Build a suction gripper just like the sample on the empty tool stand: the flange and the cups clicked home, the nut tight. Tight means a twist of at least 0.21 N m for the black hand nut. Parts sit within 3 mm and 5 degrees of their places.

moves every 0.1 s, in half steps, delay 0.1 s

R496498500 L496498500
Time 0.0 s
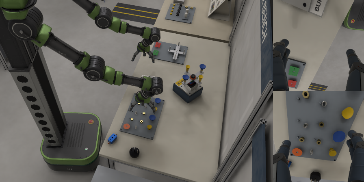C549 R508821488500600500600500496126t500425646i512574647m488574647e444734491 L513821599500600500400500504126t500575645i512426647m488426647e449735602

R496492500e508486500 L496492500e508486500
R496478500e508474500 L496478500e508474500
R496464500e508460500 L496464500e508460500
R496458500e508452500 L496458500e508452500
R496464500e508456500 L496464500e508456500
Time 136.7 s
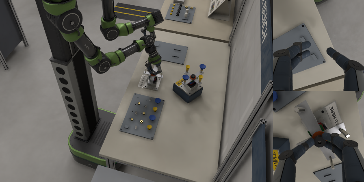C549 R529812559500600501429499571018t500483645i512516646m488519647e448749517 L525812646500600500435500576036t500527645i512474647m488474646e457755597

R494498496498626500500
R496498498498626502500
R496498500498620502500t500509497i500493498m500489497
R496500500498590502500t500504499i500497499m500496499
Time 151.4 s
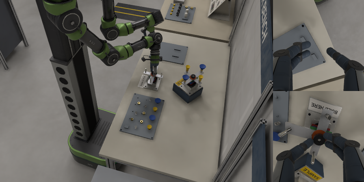C549 R529811559499600501484499599024t500480645i512519647m488522647e459742525 L525812646500600500435500576036t500527645i512474647m488474646e457755597

R500486500498352498500
R500498500500350498500t500499500i500501500
R502506502500350498500i500503501
R500514502500350498500t500498501
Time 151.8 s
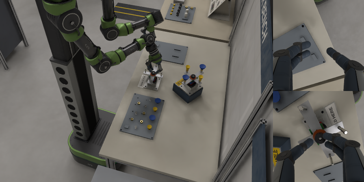C549 R529809559498600500417499555024t500479645i512519646m488521647e448748518 L524812646500600500435500576036t500527645i512474647m488474646e457755597

R496518502502354498500
R494516502502376496500t500503501i500495500m500495500
R496510502504418496500t500505500
Rt500505500i500495500m500500499
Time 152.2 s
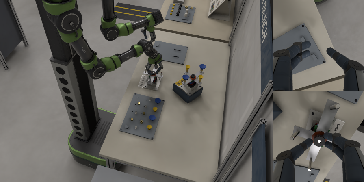C549 R529812560500600499403499477022t500480646i512518647m488520647e440752509 L525812646500600500435500576036t500527645i512474647m488474646e457755597

Rt500501500i500498500m500501500
R498502498502516500500t500505498i500497499m500495499
R500500498500554500500t500509496i500493497m500490497
R500498498500590500500t500509496m500489497
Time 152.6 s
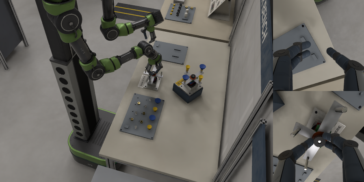C549 R529812560500600500403500475020t500481645i512517647m488520647e440752509 L525812646500600500435500576036t500527645i512474647m488474646e457755597

R500498496500612500500t500510497i500493498m500489497
R498498496500622498500t500509497i500494498
R498498496498626498500t500510497i500493498m500489497
R496498496498626498500t500511496i500492497m500487496
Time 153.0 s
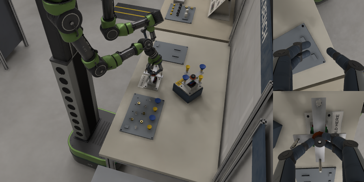C549 R529812560499600501409499542019t500483645i512516646m488520647e445750515 L524812646500600500435500576036t500527645i512474647m488474646e457755597

R496498496498626500500i500491497
R496498496498626500500
R496498496498626500500
R496498496498626500500
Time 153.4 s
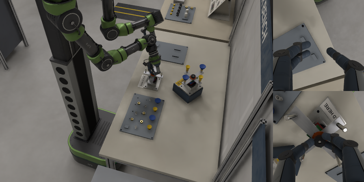C549 R529813559500600501450499586018t500483645i512516646m488520647e451747520 L525812646500600500435500576036t500527645i512474647m488474646e457755597

R496500498498626502500
R496500498498608502500
R496498498498572502500
hold
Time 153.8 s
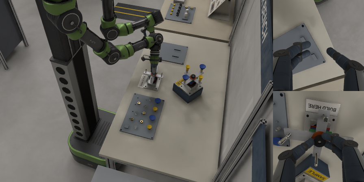C549 R529813559501600500512500599018t500483645i512516646m488520647e461740526 L525812646500600500435500576036t500527645i512474647m488474646e457755597

hold
hold
hold
Rt500509497i500493498m500490497
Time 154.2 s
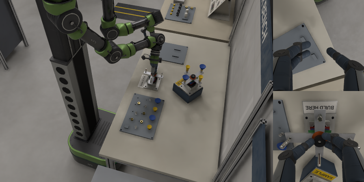C549 R529812559500600500522500598018t500483645i512516646m488520647e463739527 L525812646500600500435500576036t500527645i512474647m488474646e457755597

R498500498500502500500t500503499i500497499m500496499
Rt500499500i500501500m500501500
R498500498500494500500t500498500i500502500m500502500
R498492498500454500500t500498500i500503500m500503500
R500486496500408500500
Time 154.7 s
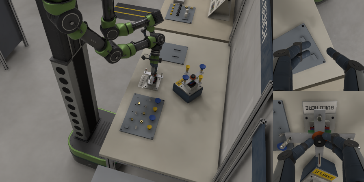C549 R529812559500600500522500598022t500480645i512517646m488521647e464739527 L525812646500600500435500576036t500527645i512474647m488474646e457755597

R500480498500372500500
R500480496500356500500m500499500
R500484498500352498500m500499500
R500492500500350498500t500499500i500501500
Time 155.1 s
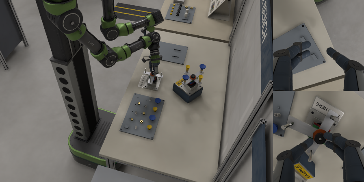C549 R529810559499600501465499594025t500479645i512520646m488523647e455744523 L525812646500600500435500576036t500527645i512474647m488474646e457755597

R502500502500350498500
R502510502500350498500t500499500
R498516502500352498500t500499500i500501500
R496518502502360496500t500503500i500497500m500496500
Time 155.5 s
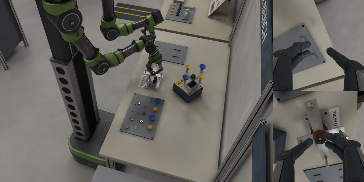C549 R530810560498600500407498537026t500478645i512521646m488522647e445750515 L524812646500600500435500576036t500527645i512474647m488474646e457755597

R494514502502396496500t500505500i500496500m500494500
R496508500504440496500i500496500
Rt500499500i500495500m500500499
R498502500502498500500t500503499i500499500m500497499
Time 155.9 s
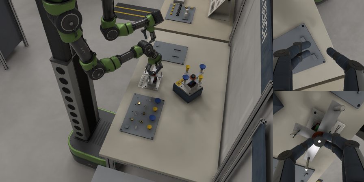C549 R529812560500600499403500474021t500481646i512518647m488519647e440752509 L525812646500600500435500576036t500527645i512474647m488474646e457755597

R500500498500534500500t500508497i500496498m500493498
R500498498500574500500t500513495i500494497m500490497
R500498496500604500500t500509497m500491498
R500498496500620500500i500495498
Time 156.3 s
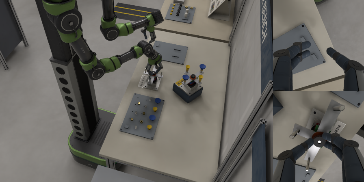C549 R529813560499600500401499486019t500482645i512517646m488519647e440752510 L525812646500600500435500576036t500527645i512474647m488474646e457755597

R498498496500624498500m500490497
R498498496498626498500t500510497i500493498
R496498496498626498500t500511496i500492498m500488496
R496498496498626500500i500492497
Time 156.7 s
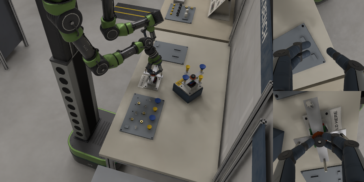C549 R529813559499600501413499550019t500483645i512517646m488519647e446750516 L524812646500600500435500576036t500527645i512474647m488474646e457755597

R496498496498624500500t500511496
R496498496498624500500
R496498498498624500500
R494500500498622502500t500509497i500494498m500490497
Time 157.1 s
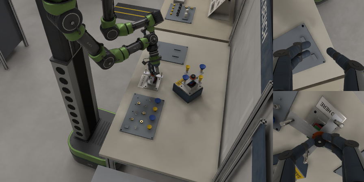C549 R529813559500600501465499594018t500483645i512517646m488519647e455745523 L525812646500600500435500576036t500527645i512474647m488474646e457755597

R496500500498592502500t500503499i500498499m500496499
R496500498500554502500t500499500i500501500m500501500
R496500498500522502500t500498500i500502500m500502500
R496498498502502502500t500498500i500502500m500502500
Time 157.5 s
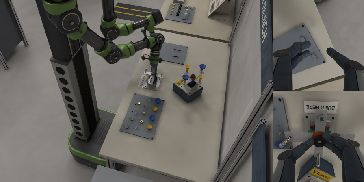C549 R529813559501600500521500598021t500481645i512518646m488520647e463739527 L525812646500600500435500576036t500527645i512474647m488474646e457755597

R498492498500460500500m500502500
R500484496502412500500
R500480498500374500500
R500480498500356500500
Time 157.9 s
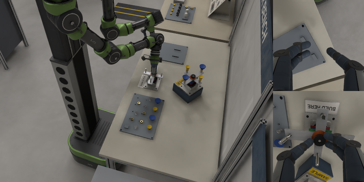C549 R529812559500600501496499600025t500480645i512520646m488522647e458743525 L525812646500600500435500576036t500527645i512474647m488474646e457755597

R500484498498352498500
R500492500498350498500t500499500m500499500
R500500502500350498500t500498500i500501500
R502508502500350498500i500501501
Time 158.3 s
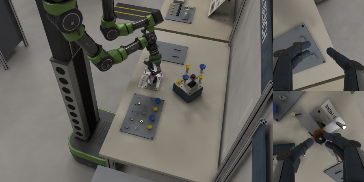C549 R529809559499600500431499573025t500480645i512520646m488523647e450748519 L524812646500600500435500576036t500527645i512474647m488474646e457755597

R498516502502352498500
R496518502502358498500t500502501i500499501m500497500
R496514502502392496500t500504500i500495500m500494499
R498508502502436496500t500504500m500499500
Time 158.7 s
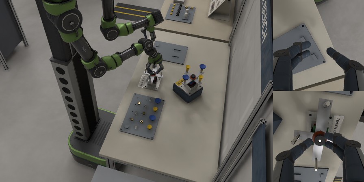C549 R529812560498600499401498490025t500479646i512520647m488521647e441752510 L525812646500600500435500576036t500527645i512474647m488474646e457755597

Rt500505500i500494500
R498502500502496500500t500501500i500499500m500498500
R498500498502530500500t500505498i500495498m500493498
R500500496502570500500t500509496i500492497m500489497
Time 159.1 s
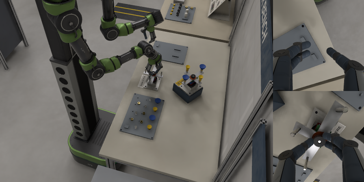C549 R529812560500600499404500472021t500481646i512518647m488520647e440752509 L524812646500600500435500576036t500527645i512474647m488474646e457755597

R500498496500602500500t500513495i500490496m500488496
R498498496500618500500t500509497i500493498m500491497
R498498496500624498500
R498498496498626498500t500510496i500492497m500490496
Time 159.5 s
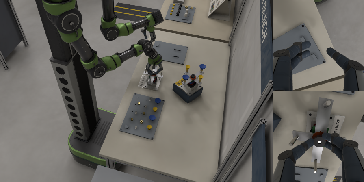C549 R529813560499600500403499524019t500482645i512517646m488519647e444751514 L525812646500600500435500576036t500527645i512474647m488474646e457755597

R496498496498626498500t500511496i500491497m500489496
R496498496498626500500
R496498496498624500500
R496498498498624500500
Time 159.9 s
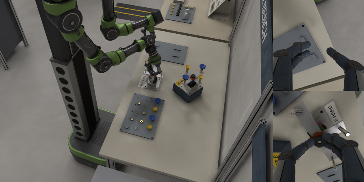C549 R529813559500600501434499576018t500482645i512516646m488519646e450747519 L525812646500600500435500576036t500527645i512474647m488474646e457755597

R496498498498624500500
R496500500498624500500
R496500498498594502500
R496498498500558502500
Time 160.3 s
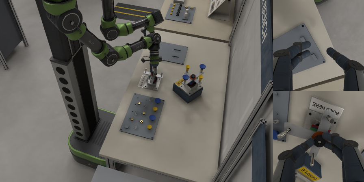C549 R529813559501600500497500600018t500482645i512516646m488519646e460741526 L525812646500600500435500576036t500527645i512474647m488474646e457755597

R496498498500524502500
hold
hold
Rt500510496i500492497m500490497
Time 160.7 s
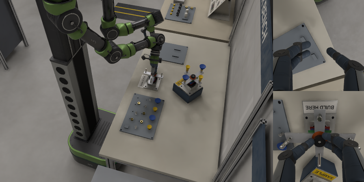C549 R529813559500600500522500597018t500482645i512516646m488519646e463739527 L525812646500600500435500576036t500527645i512474647m488474646e457755597

Rt500505498i500495498m500494498
R498500498t500501500i500499500m500499500
Rt500499500i500501500m500501500
R498500498500502500500t500498500i500503500m500503500
R498498498500484500500
R498490498500440500500
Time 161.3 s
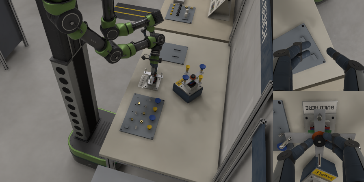C549 R529813559500600500523500597023t500480645i512519646m488521647e464739527 L525812646500600500435500576036t500527645i512474647m488474646e457755597

R498482496500394500500
R498478498500366500500m500499500
R500480498500354500500
R500486500500352498500
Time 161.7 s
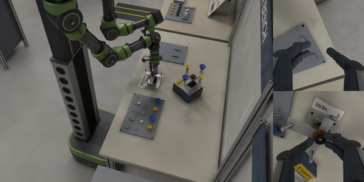C549 R529811559499600501469499595025t500479645i512520646m488522646e457743524 L525812646500600500435500576036t500527645i512474647m488474646e457755597

R502494500500350498500t500499500i500501500
R502504500500350498500
R502512502500350498500t500498500m500501500
R498518502502352498500
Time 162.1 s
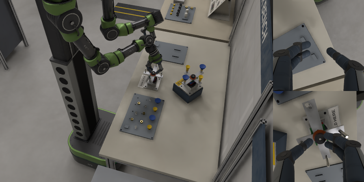C549 R530810560498600500409498541025t500479645i512521646m488521646e446749516 L525812646500600500435500576036t500527645i512474647m488474646e457755597

R496518502502368496500t500504500i500496500m500495500
R496512502502410496500t500504500m500495500
R496506500502452496500t500504500i500496500m500501500
Rt500499500i500496500m500502500
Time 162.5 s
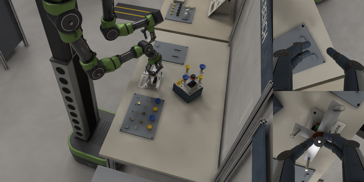C549 R529812560500600499403499475022t500480645i512518646m488519647e440752509 L525812646500600500435500576036t500527645i512474647m488474646e457755597

R498502498502508500500t500501500i500499500m500497500
R500500498502546500500t500506498i500496499m500493499
R500498498502584500500t500509497i500495498m500491498
R500496498500610500500
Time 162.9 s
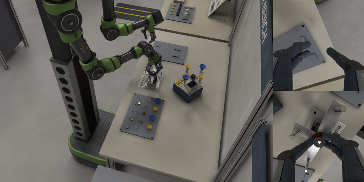C549 R529813560499600500401499483020t500481645i512517646m488520647e440752509 L525812646500600500435500576036t500527645i512474647m488474646e457755597

R498496498500622498500t500508497i500495498
R498496496498624498500t500509497i500494498m500490497
R498498496498626498500t500511496i500493497m500489496
R498496496498626500500i500492497
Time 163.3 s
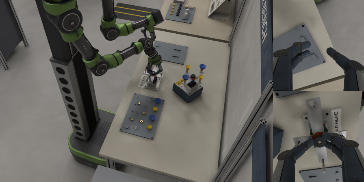C549 R529813559499600501412499547019t500482645i512516646m488519647e444750514 L525812646500600500435500576036t500527645i512474647m488474646e457755597

R496496496498626500500
R496496496498626500500m500489496
R494498496498626500500
R496498498498626500500
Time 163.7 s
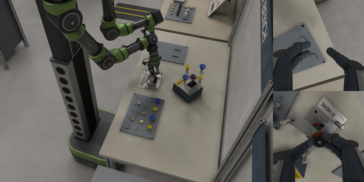C549 R529813559500600501462499593019t500482645i512516646m488519647e453746522 L525812646500600500435500576036t500527645i512474647m488474646e457755597

R494498500498614502500t500507498i500495499m500493498
R496498500498580502500t500502500i500499500m500498500
Rt500499500i500501500m500501500
R496500498500516502500t500498500i500502500m500502500
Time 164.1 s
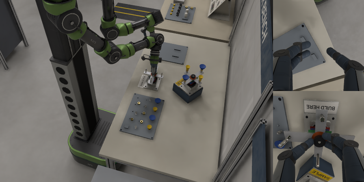C549 R529813559501600500519500598020t500481645i512517646m488520647e462740527 L525812646500600500435500576036t500527645i512474647m488474646e457755597

R496498498502492502500i500502500
R498490496502446500500
R500484496502400500500m500501500
R500478498500366500500
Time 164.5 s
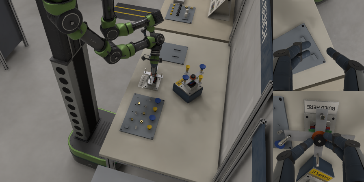C549 R529812559500600501500499600024t500480645i512520646m488521647e460741526 L525812646500600500435500576036t500527645i512474647m488474646e457755597

R500480498498354500500
R500486498498350498500i500499499
R500494500500350498500t500499500i500501500
R502504502500350498500
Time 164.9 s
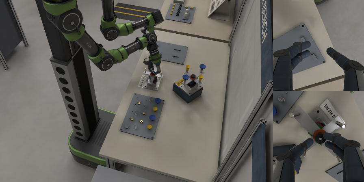C549 R529810559499600500435499576024t500480645i512519646m488522647e452746521 L524812646500600500435500576036t500527645i512474647m488474646e457755597

R502510502500352498500t500498501i500502501
R498516502502352498500t500499500
R496518502502366496500t500504500i500496500m500494499
R496512502504404496500t500505500i500495500
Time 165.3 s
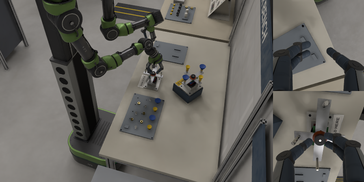C549 R529812560498600499400498503026t500478645i512521647m488522647e443751512 L525812646500600500435500576036t500527645i512474647m488474646e457755597

Ri500495500m500499500
R496502500t500499500i500495500
R498502500502504500500t500504498i500498499m500497499
R498500498500542500500t500509497i500495498m500492498
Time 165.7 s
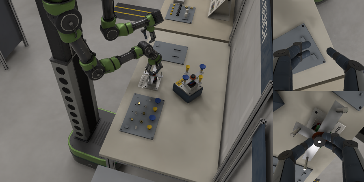C549 R529813560500600500404500472022t500480646i512517647m488521647e440752509 L525812646500600500435500576036t500527645i512474647m488474646e457755597

R500498498500580500500t500510496i500495497m500491497
R500498498500608500500t500509497i500494498
R498498498500620498500
R498498496500624498500t500509497i500494498m500490497
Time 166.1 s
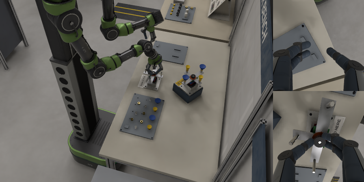C549 R529813560499600500401499512019t500482645i512516646m488520647e441752511 L525812646500600500435500576036t500527645i512474647m488474646e457755597

R496498496498626498500t500510497i500493498m500489497
R498498496498626500500t500512496i500492497m500488496
R496498496498626500500t500511496
R496498496498626500500
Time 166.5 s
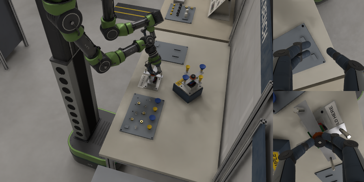C549 R529813559500600501431499573018t500483645i512516646m488520647e448748518 L525812646500600500435500576036t500527645i512474647m488474646e457755597

R494498496498626500500m500487496
R496498498498626502500
R496498498498618502500
R496498498498584502500
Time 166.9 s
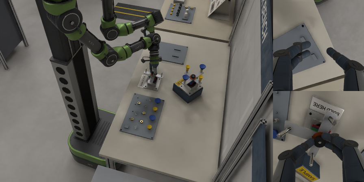C549 R529813559501600501494499600018t500483645i512515646m488520647e458743525 L525812646500600500435500576036t500527645i512474647m488474646e457755597

hold
hold
hold
hold
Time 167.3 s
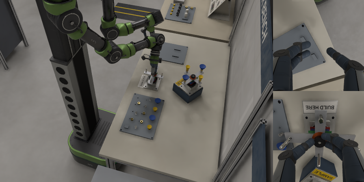C549 R529813559500600500522500598018t500483645i512515645m488520647e463739527 L525812646500600500435500576036t500527645i512474647m488474646e457755597

Ri500495499
Rt500505498i500497499m500494498
R498500500500502500500t500499500i500501500m500500501
Rt500498500i500502500m500502500
R498498498500494500500t500497500i500503500m500503500
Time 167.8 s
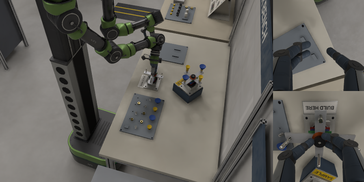C549 R529813559500600500522500598020t500481645i512515646m488521647e464739527 L525812646500600500435500576036t500527645i512474647m488474646e457755597

R498492498502454500500i500503500
R500484496502408500500m500502500
R500480496500370500500t500499500m500500499
R500480496498354500500m500499500
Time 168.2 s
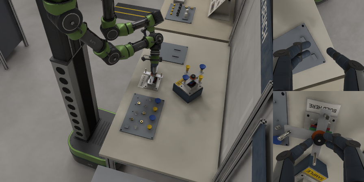C549 R529811559499600501484499599026t500479645i512520646m488524647e458743524 L525812646500600500435500576036t500527645i512474647m488474646e457755597

R500490498498348498500
R500502500500348498500t500499500i500501500
R498514502500348498500i500502500
R498518502500356498500t500503501i500498501m500495500
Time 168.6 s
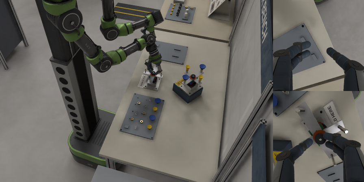C549 R529811559498600500422499562026t500478645i512520646m488523647e449748519 L524812646500600500435500576036t500527645i512474647m488474646e457755597

R498514502500394496500i500497501m500494500
R498508500502440496500t500504501m500494500
R498502500t500503500i500495500m500500499
R498504500t500507498i500495499m500494498
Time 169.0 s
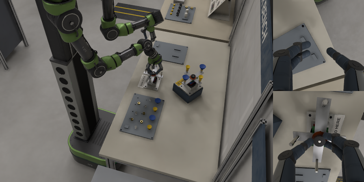C549 R529813560500600499401500510021t500481646i512518647m488520647e442751512 L524812646500600500435500576036t500527645i512474647m488474646e457755597

R498506500t500519491i500486495m500483494
R498510500500504500500t500525488i500482492m500478492
R496510498500518500500t500526486i500479491m500476490
R496510498500534500500t500527485i500478490m500473488
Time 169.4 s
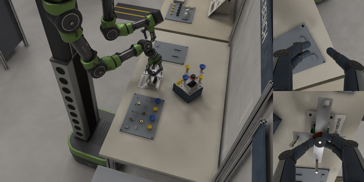C549 R530813560500600500401500511017t500484645i512516646m488520647e442751512 L525812646500600500435500576036t500527645i512474647m488474646e457755597

R496508498500548500500t500530483i500476489m500470487
R496508498500554500500
R498508498500558500500
R498508498500558500500
